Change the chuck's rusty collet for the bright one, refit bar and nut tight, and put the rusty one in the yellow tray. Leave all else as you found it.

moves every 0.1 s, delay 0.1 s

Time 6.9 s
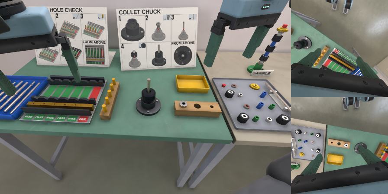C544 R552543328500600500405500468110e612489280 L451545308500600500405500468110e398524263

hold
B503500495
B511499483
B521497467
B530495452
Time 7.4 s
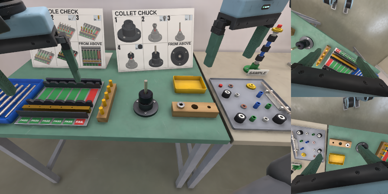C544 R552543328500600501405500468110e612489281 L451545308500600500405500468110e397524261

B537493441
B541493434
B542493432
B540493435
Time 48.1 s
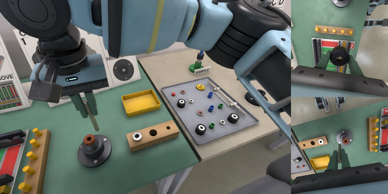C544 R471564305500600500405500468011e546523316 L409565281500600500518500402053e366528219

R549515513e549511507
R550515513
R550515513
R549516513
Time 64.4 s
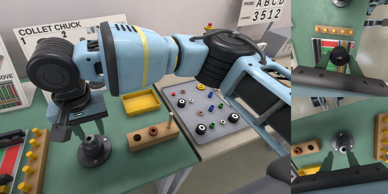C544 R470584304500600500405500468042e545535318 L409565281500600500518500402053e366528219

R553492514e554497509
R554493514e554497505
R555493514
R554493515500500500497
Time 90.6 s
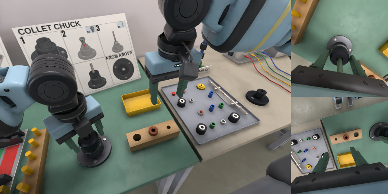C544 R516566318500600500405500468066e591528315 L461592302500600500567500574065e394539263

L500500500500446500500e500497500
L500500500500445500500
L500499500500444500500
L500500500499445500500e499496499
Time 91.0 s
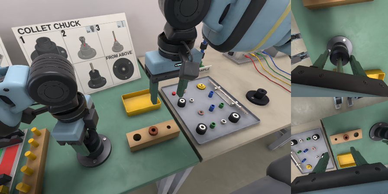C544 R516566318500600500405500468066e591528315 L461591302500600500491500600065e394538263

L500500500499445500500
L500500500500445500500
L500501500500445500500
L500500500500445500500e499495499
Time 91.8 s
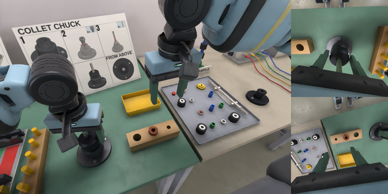C544 R516566318500600500405500468066e591528315 L461592302500600500401500483065e394536263

L500500500500491500460e499496499
L500500500500521500490
L500500500500546500490
L500500500500556500490
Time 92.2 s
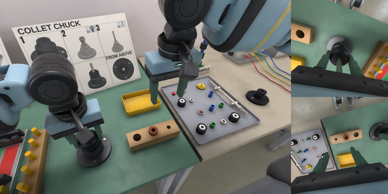C544 R516566318500600500405500468066e591528315 L461591302500600500405500468053e394535263

L500500500500557500500e500501500
L500499500500558500500
L500499500500558500500
L500499499500558500500e500501500
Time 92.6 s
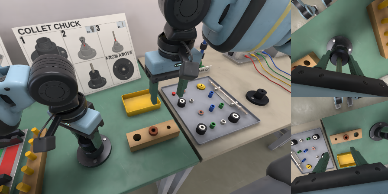C544 R516566318500600500405500468066e591528315 L461592302500600500414500550053e394537263

L500499499500558500500
L500500499500557500500
L500500499500557500500e500500500
L500500499500557500500
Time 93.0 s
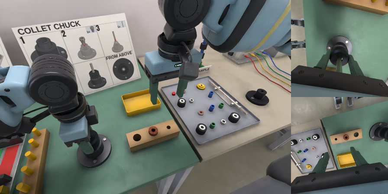C544 R516566318500600500405500468066e591528315 L461592302500600500482500598053e394538263

L500500499500558500500
L500500499500558500500
L500500499500558500500e500501500
L500500499500557500500
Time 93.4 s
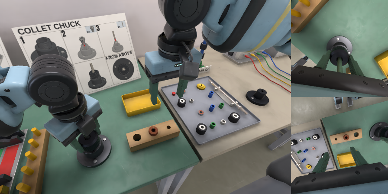C544 R516566318500600500405500468066e591528315 L461592302500600500563500578053e394539263

L500500499500556500500
L500500499500547500500e500500500
L500500499500539500500
L500500499500534500500
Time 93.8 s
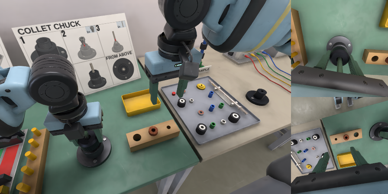C544 R516566318500600500405500468066e591528315 L461592302500600500600500510053e394540263

L500500499500533500500
L500500499500534500500
L500500499500532500500e500498500
L500500499500522500500
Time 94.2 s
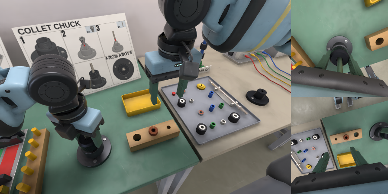C544 R516566318500600500405500468066e591528315 L461592302500600500591500458053e394540263

hold
hold
hold
R497511497500500500495 L500499500500502500515
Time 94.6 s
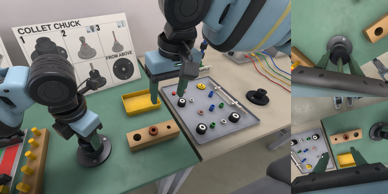C544 R516566318500600500405500468066e591528315 L461592301500600500585500447054e394539263

R493523494500500500487
R488537492
R485544490500500500494 L500497500500501500508
R486544490 L500489500
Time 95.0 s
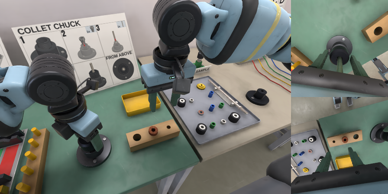C544 R513575316500600500405500468053e589532316 L461591301500600500584500446069e394539263

R489538492e491514503 L500479500
R493527495e494511502 L500467500
R497517498e498508501 L499459500500500500503
R500509499 L493460496
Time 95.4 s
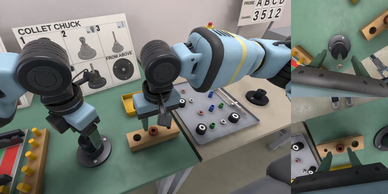C544 R508591313500600500405500468047e585540318 L461583302500600500584500446077e395535262

L484464491500500500505
L471478484
L460488479500500500505e470497470
L456494477e468500465
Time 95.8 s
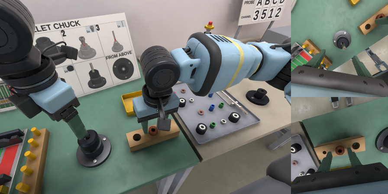C544 R508593312500600500405500468047e585541318 L454568298500600500584500446085e390528257

L457495477499500500505e470500463
L457495478
L457493478500500501503
L462495480
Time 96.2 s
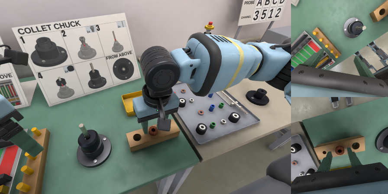C544 R508593312500600500405500468047e585541318 L435565288500600500584500446095e376529242

L469496484
L478497488
L486498492
L493499497
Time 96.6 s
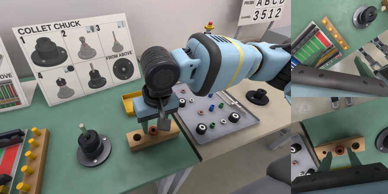C544 R508593312500600500405500468047e585541318 L420563281500600500584500446098e368531228

L498500499499500500504
L500500500
hold
hold
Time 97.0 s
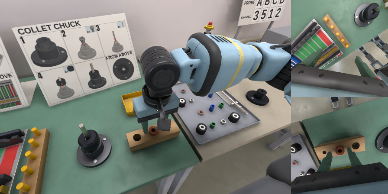C544 R508593312500600500405500468047e585541318 L419563280500600500584500446102e368531227

hold
R499505500500500500495
R499510500500500500492
R499511499 L500500500500500500503
R499508499
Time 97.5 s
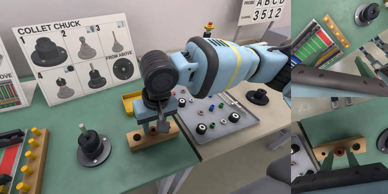C544 R508596312500600500405500468039e584542318 L419563280500600500584500446102e368531228

L500500500500500500494
hold
R500500501500500500461
hold
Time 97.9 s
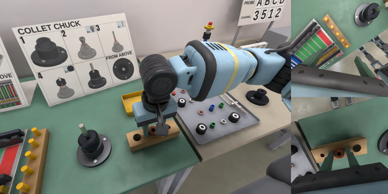C544 R507598312500600500405500468032e584543318 L419563280500600500584500446099e368531228

hold
hold
R500498500
R500490500
R499480501
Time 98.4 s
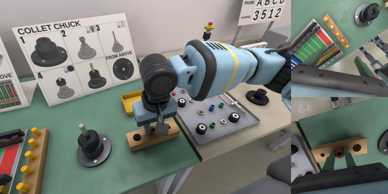C544 R507596312500600500405500468029e584542318 L419563280500600500584500446099e368531228

R499470502
R499465506
R495472520
R490485534
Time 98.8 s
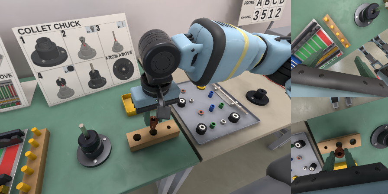C544 R507584315500600500405500468029e584538318 L419563281500600500584500446099e368531228

R488499542e488496502
R487505545
R487508546
R488509545
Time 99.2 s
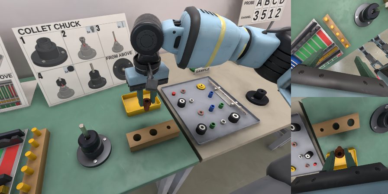C544 R502584333500600499405500468029e578536319 L419563281500600500584500446099e368531228

R489509540
R490509533
R494509521
R497509510
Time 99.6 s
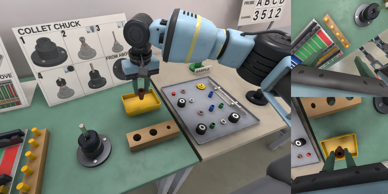C544 R498587349500600500405500468029e570538320 L419563281500600500584500446099e368531228

R499506503
hold
hold
R500507501
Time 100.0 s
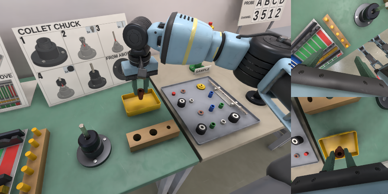C544 R497589350500600500405500468029e568540320 L419563281500600500584500446099e368531228

R500514501
R500517500
R499516499e500504500
R499512499
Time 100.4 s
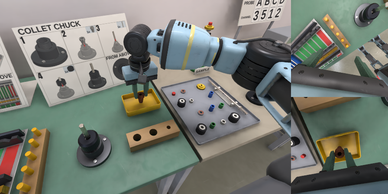C544 R497595350500600500405500468029e568542320 L419563281500600500584500446099e368531228

R500507500
R500504500
hold
hold
R500500500
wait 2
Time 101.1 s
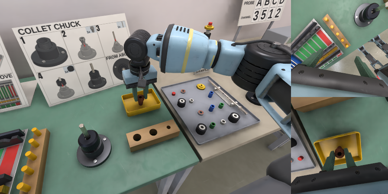C544 R497598350500600500405500468029e568543320 L419563281500600500584500446099e368531228

hold
R500500500500500500515
R500501500
hold
hold
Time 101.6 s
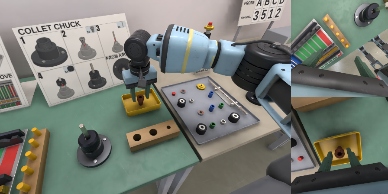C544 R497598350500600500405500468044e568543321 L419563281500600500584500446099e368531228

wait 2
R500495500500500500511
R500485500
R504473500500500500518
R512464498
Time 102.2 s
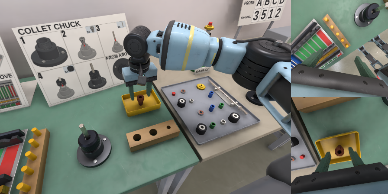C544 R497594350500600500405500468062e568542320 L419563281500600500584500446099e368531228

R522460496500500500517
R531461495e528480496
R535464494499500500516
R533470494
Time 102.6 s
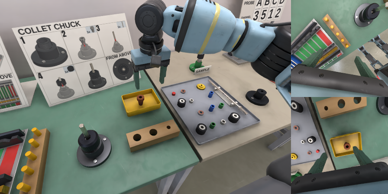C544 R510575348500600500405500468094e580533319 L419563281500600500584500446099e368531228

R527476495500500500505
R519484496
R511490497
R505496499499500499500
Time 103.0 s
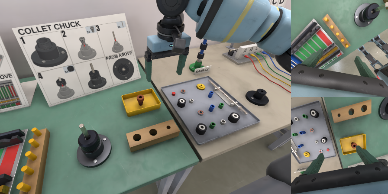C544 R518568346499600501405500468099e587531317 L419563281500600500584500446099e368531228

hold
hold
hold
hold
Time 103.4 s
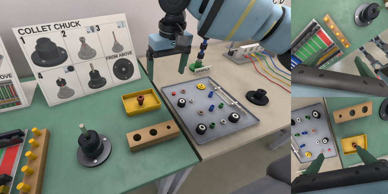C544 R519567346500600500405500468099e588530316 L419563281500600500584500446099e368531228

hold
hold
hold
hold
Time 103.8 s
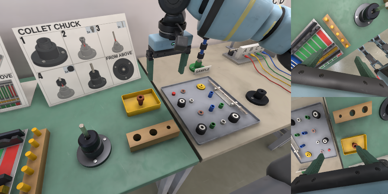C544 R519567346500600500405500468099e587530316 L419563281500600500584500446099e368531228

hold
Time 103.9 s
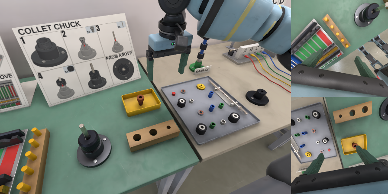C544 R519567346500600500405500468099e587530316 L419563281500600500584500446099e368531228

hold
hold
hold
hold
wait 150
done
